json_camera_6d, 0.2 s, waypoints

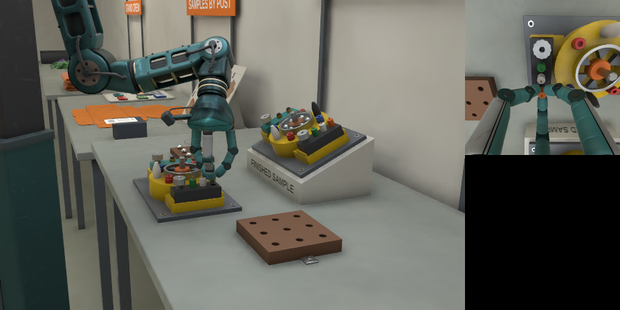R -42 34 1065, 0 96 27, 15 -26 95, 8, tips 0 -12 152, 10 6 151, -12 7 151. Base. Camera 400, 0 -96 -27
{"arm": {"position": [-0.042, 0.034, 1.065], "rotation": [-0.989, -0.036, 0.142, 0.147, -0.264, 0.953], "gripper": 0.008, "thumb": [0.000, -0.012, 0.152], "index": [0.010, 0.006, 0.151], "middle": [-0.012, 0.007, 0.151]}, "base": [0.000, 0.000, 0.000]}

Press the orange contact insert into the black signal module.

{"arm": {"position": [-0.041, 0.035, 1.067], "rotation": [-0.989, -0.039, 0.141, 0.146, -0.264, 0.953], "gripper": 0.000, "thumb": [0.000, 0.002, 0.145], "index": [-0.007, -0.004, 0.140], "middle": [0.006, -0.003, 0.141]}, "base": [0.000, 0.000, 0.000]}
